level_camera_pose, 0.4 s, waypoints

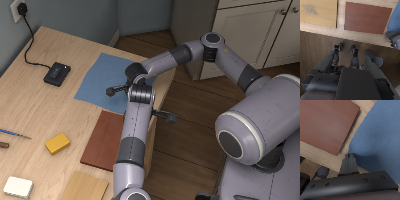R 13 1202 848, 0 100 0, -38 0 93, 2. L 25 1025 622, 0 100 0, 34 0 94, 94. Camera 1215, 5 80 60, 100 -6 0
R503800462500600500462500593002 L506756406500600500534500594094

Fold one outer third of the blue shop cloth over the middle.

R503801462500600500462500593005
